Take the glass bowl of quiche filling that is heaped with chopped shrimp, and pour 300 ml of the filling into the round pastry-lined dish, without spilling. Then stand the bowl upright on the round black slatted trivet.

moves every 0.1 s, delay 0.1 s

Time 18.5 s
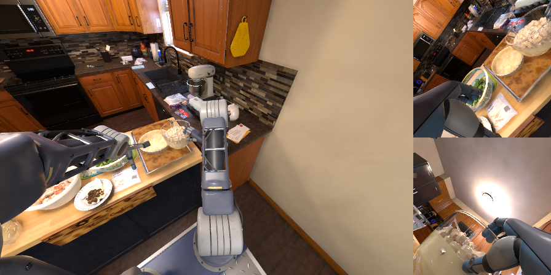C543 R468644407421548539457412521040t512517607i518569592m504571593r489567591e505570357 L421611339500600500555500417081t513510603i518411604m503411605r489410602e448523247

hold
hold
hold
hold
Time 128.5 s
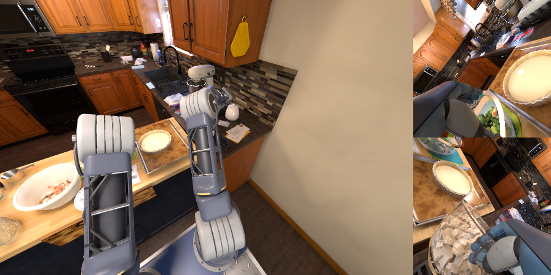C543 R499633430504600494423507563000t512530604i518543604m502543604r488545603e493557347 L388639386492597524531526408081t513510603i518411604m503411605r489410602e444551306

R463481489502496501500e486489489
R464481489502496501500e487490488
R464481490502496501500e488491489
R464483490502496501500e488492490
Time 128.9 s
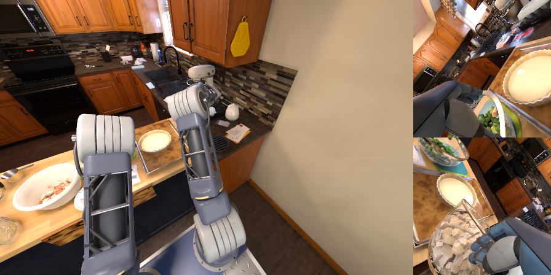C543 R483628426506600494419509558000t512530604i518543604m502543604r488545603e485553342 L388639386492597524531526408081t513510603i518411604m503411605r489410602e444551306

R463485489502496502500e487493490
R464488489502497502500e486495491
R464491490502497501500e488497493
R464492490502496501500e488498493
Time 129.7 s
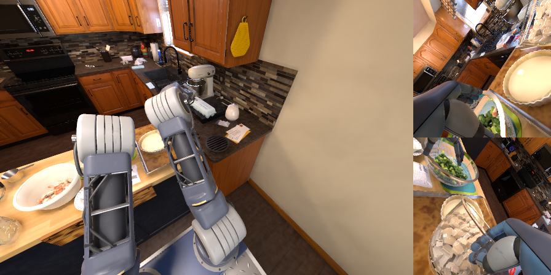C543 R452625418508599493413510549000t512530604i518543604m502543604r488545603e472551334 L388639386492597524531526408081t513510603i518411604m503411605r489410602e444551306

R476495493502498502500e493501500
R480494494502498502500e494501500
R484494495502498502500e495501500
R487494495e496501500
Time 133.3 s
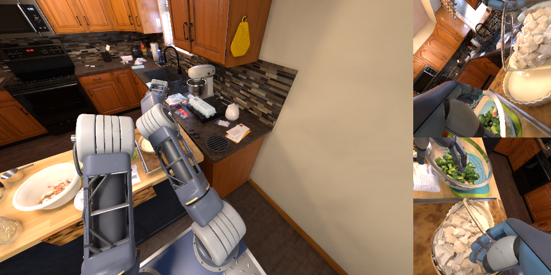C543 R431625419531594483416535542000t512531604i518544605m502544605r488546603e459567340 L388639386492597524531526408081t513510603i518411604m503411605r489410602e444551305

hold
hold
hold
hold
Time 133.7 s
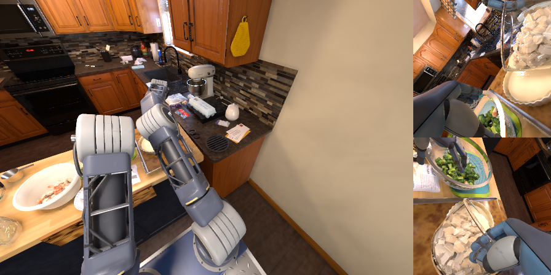C543 R431625419531594483416535542000t512532604i518544605m502544605r488546603e459567340 L388639386492597524531526408081t513510603i518411604m503411605r489410602e444551305

hold
hold
hold
hold
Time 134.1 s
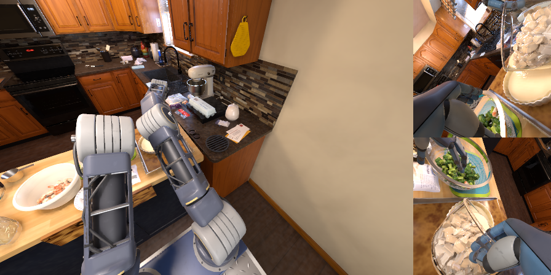C543 R431625419531594483416535542000t512532604i518544605m502544605r488546603e459567340 L388639386492597524531526408081t513510603i518411604m503411605r489410602e444551305

hold
hold
hold
hold
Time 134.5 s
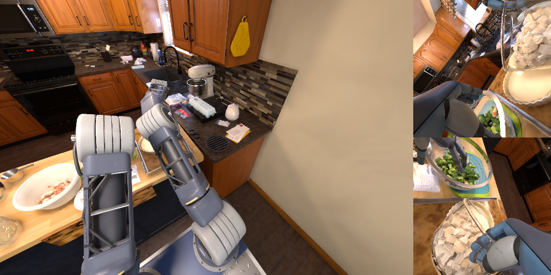C543 R431625419531594483416535542000t512532604i518544605m502544605r488546603e459567340 L388639386492597524531526408081t513510603i518411604m503411605r489410602e444551305

hold
hold
hold
hold
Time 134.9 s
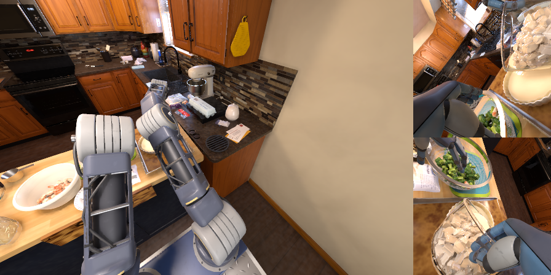C543 R431625419531594483416535542000t512532604i518544605m502544605r488546603e459567340 L388639386492597524531526408081t513510603i518411604m503411605r489410602e444551305

hold
hold
hold
hold
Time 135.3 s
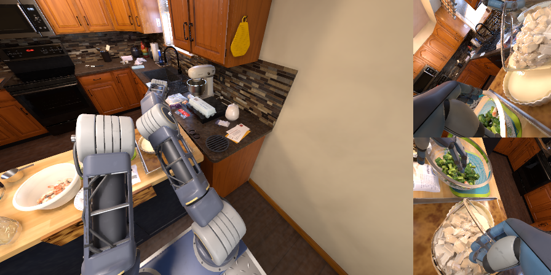C543 R431625419531594483416535542000t512532604i518544605m502544605r488546603e459567340 L388639386492597524531526408081t513510603i518411604m503411605r489410602e444551305

hold
hold
hold
hold
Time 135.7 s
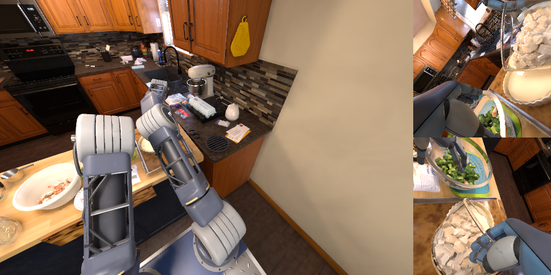C543 R431625419531594483416535542000t512532604i518544605m502544605r488546603e459567340 L388639386492597524531526408081t513510603i518411604m503411605r489410602e444551305

hold
hold
hold
hold
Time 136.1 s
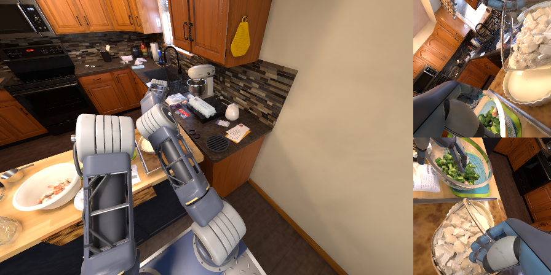C543 R431625419531594483416535542000t512532604i518544605m502544605r488546603e459567340 L388639386492597524531526408081t513510603i518411604m503411605r489410602e444551305

hold
hold
hold
hold
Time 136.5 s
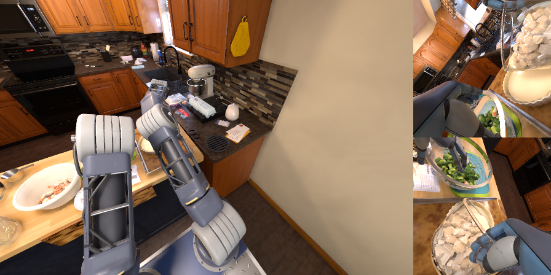C543 R431625419531594483416535542000t512532604i518544605m502544605r488546603e459567340 L388639386492597524531526408081t513510603i518411604m503411605r489410602e444551305

hold
hold
hold
hold
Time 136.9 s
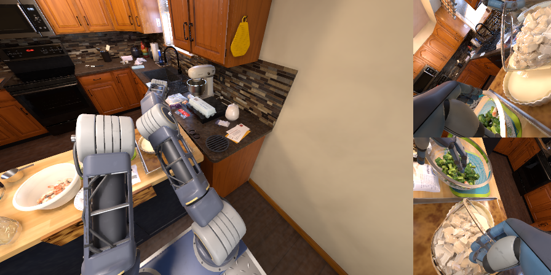C543 R431625419531594483416535542000t512532604i518544605m502544605r488546603e459567340 L388639386492597524531526408081t513510603i518411604m503411605r489410602e444551305

hold
hold
hold
hold
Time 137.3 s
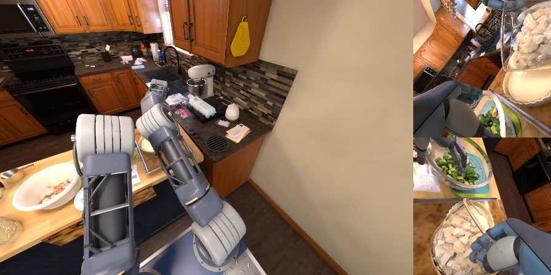C543 R431625419531594483416535542000t512532604i518544605m502544605r488546603e459567340 L388639386492597524531526408081t513510603i518411604m503411605r489410602e444551305

hold
hold
hold
hold
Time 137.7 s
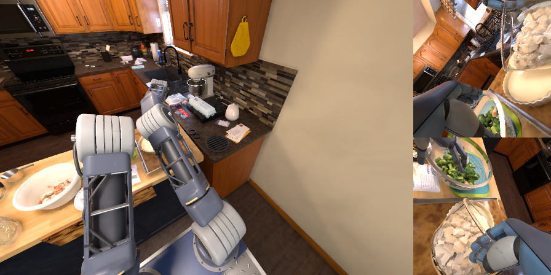C543 R431625419531594483416535542000t512532604i518544605m502544605r488546603e459567340 L388639386492597524531526408081t513510603i518411604m503411605r489410602e444551305

hold
hold
hold
hold
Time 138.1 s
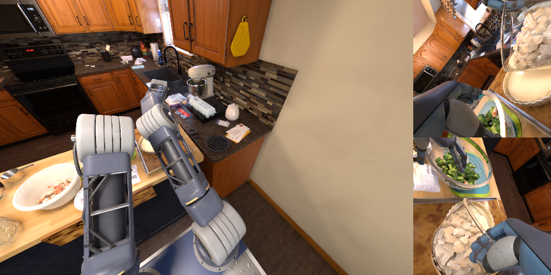C543 R431625419531594483416535542000t512532604i518544605m502544605r488546603e459567340 L388639386492597524531526408081t513510603i518411604m503411605r489410602e444551305

hold
hold
hold
hold
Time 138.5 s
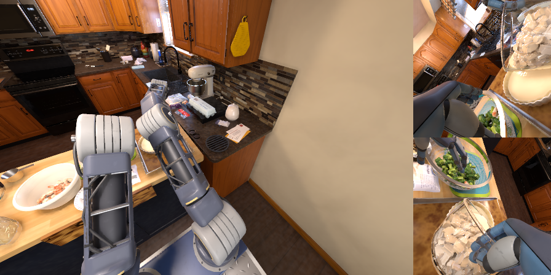C543 R431625419531594483416535542000t512532604i518544605m502544605r488546603e459567340 L388639386492597524531526408081t513510603i518411604m503411605r489410602e444551305

hold
hold
hold
hold
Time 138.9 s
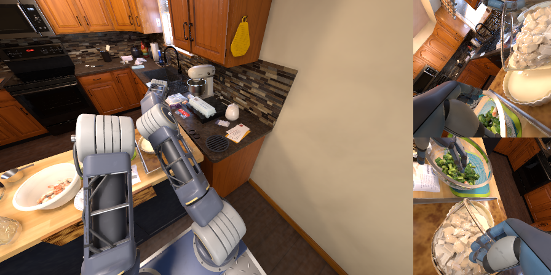C543 R431625419531594483416535542000t512532604i518544605m502544605r488546603e459567340 L388639386492597524531526408081t513510603i518411604m503411605r489410602e444551305

hold
hold
hold
hold
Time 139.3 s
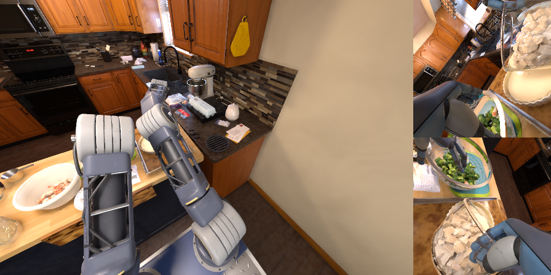C543 R431625419531594483416535542000t512532604i518544605m502544605r488546603e459567340 L388639386492597524531526408081t513510603i518411604m503411605r489410602e444551305

hold
hold
hold
hold
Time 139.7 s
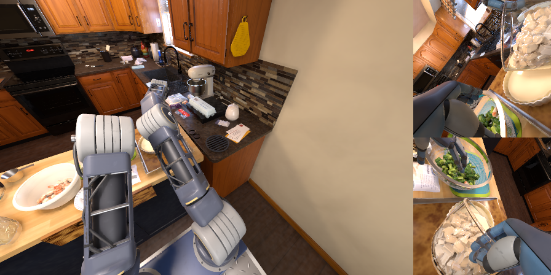C543 R431625419531594483416535542000t512532604i518544605m502544605r488546603e459567340 L388639386492597524531526408081t513510603i518411604m503411605r489410602e444551305

hold
hold
hold
hold
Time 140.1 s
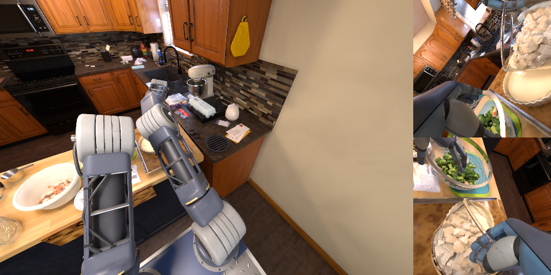C543 R431625419531594483416535542000t512532604i518544605m502544605r488546603e459567340 L388639386492597524531526408081t513510603i518411604m503411605r489410602e444551305

hold
hold
hold
hold
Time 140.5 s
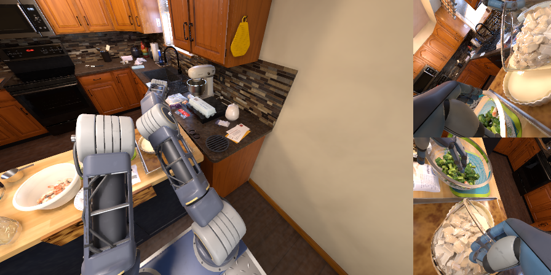C543 R431625419531594483416535542000t512532604i518544605m502544605r488546603e459567340 L388639386492597524531526408081t513510603i518411604m503411605r489410602e444551305

hold
hold
hold
hold
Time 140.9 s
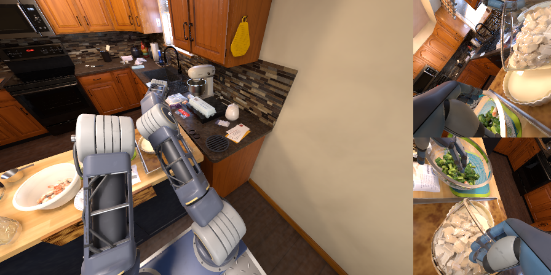C543 R431625419531594483416535542000t512532604i518544605m502544605r488546603e459567340 L388639386492597524531526408081t513510603i518411604m503411605r489410602e444551305

hold
hold
hold
hold
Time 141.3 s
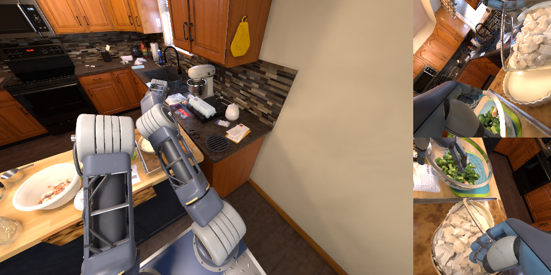C543 R431625419531594483416535542000t512532604i518544605m502544605r488546603e459567340 L388639386492597524531526408081t513510603i518411604m503411605r489410602e444551305

hold
hold
hold
hold
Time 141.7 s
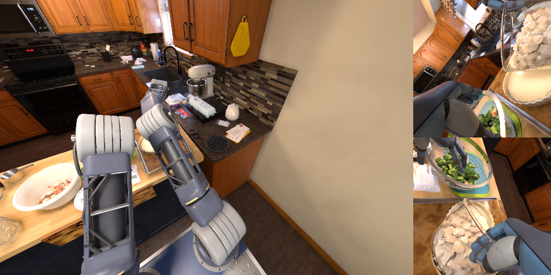C543 R431625419531594483416535542000t512532604i518544605m502544605r488546603e459567340 L388639386492597524531526408081t513510603i518411604m503411605r489410602e444551305

hold
hold
hold
hold
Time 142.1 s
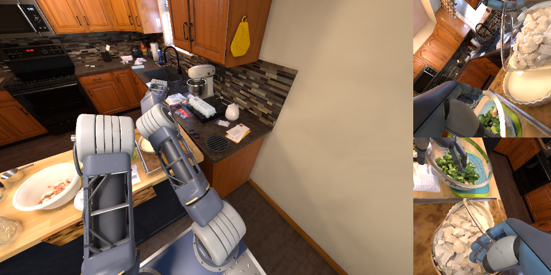C543 R431625419531594483416535542000t512532604i518544605m502544605r488546603e459567340 L388639386492597524531526408081t513510603i518411604m503411605r489410602e444551305

hold
hold
hold
hold
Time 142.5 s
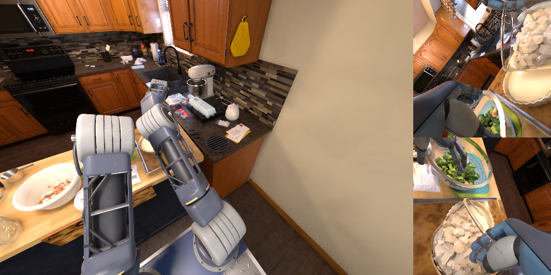C543 R431625419531594483416535542000t512532604i518544605m502544605r488546603e459567340 L388639386492597524531526408081t513510603i518411604m503411605r489410602e444551305

hold
hold
hold
hold
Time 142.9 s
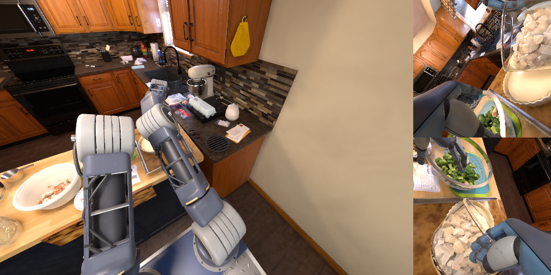C543 R431625419531594483416535542000t512532604i518544605m502544605r488546603e459567340 L388639386492597524531526408081t513510603i518411604m503411605r489410602e444551305

hold
hold
hold
hold
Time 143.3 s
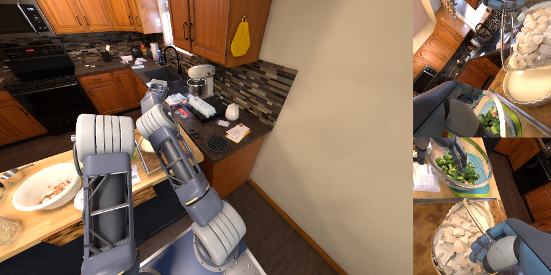C543 R431625419531594483416535542000t512532604i518544605m502544605r488546603e459567340 L388639386492597524531526408081t513510603i518411604m503411605r489410602e444551305

R499492500501500501500
R498492500501500500500
R497492500
R497491500501500500500
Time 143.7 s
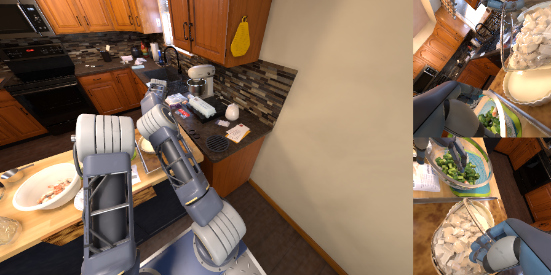C543 R431625419532593482417536542000t512532604i518544605m502544605r488546603e459568341 L388639386492597524531526408081t513510603i518411604m503411605r489410602e444551305

hold
hold
hold
hold
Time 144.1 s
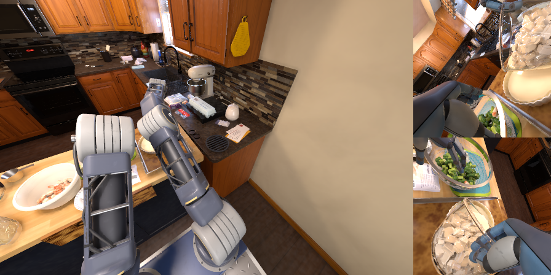C543 R430624420533593482417537541000t512532604i518544605m502544605r488546603e459569341 L388639386492597524531526408081t513510603i518411604m503411605r489410602e444551305

hold
hold
hold
hold
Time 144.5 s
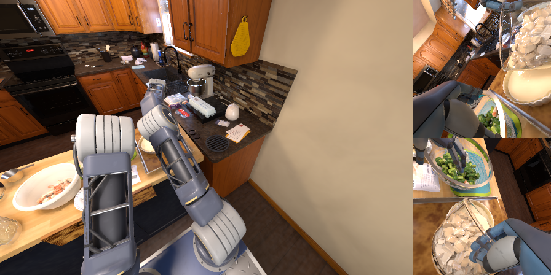C543 R430624420533593482417537541000t512532604i518544605m502544605r488546603e459569341 L388639386492597524531526408081t513510603i518411604m503411605r489410602e444551305

hold
hold
hold
hold
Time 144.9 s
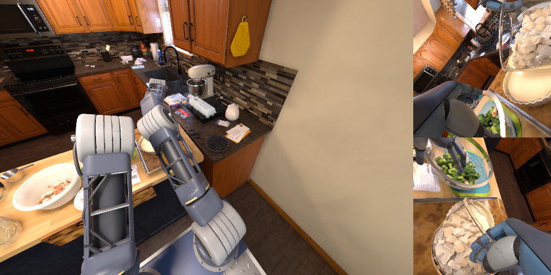C543 R430624420533593482417537541000t512532604i518544605m502544605r488546603e459569341 L388639386492597524531526408081t513510603i518411604m503411605r489410602e444551305

hold
hold
hold
hold
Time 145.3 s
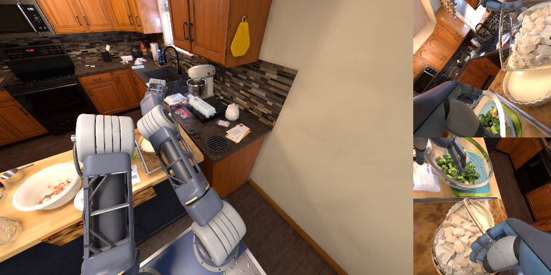C543 R430624420533593482417537541000t512532604i518544605m502544605r488546603e459569341 L388639386492597524531526408081t513510603i518411604m503411605r489410602e444551305

hold
hold
hold
hold
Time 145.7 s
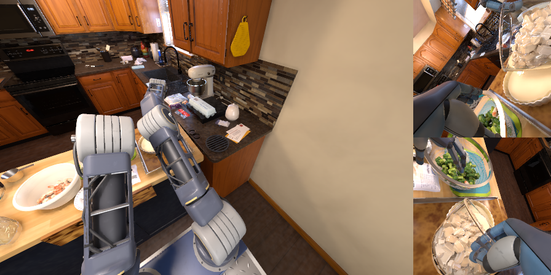C543 R430624420533593482417537541000t512532604i518544605m502544605r488546603e459569341 L388639386492597524531526408081t513510603i518411604m503411605r489410602e444551305

hold
hold
hold
hold
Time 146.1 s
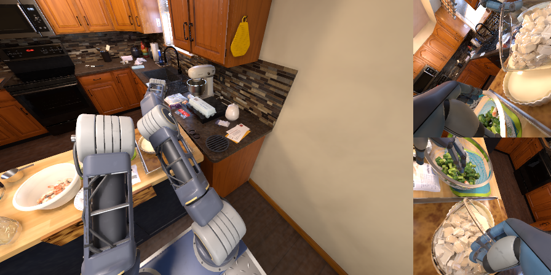C543 R430624419533593482417537541000t512532604i518544605m502544605r488546603e459569341 L388639386492597524531526408081t513510603i518411604m503411605r489410602e444551305

hold
hold
hold
hold
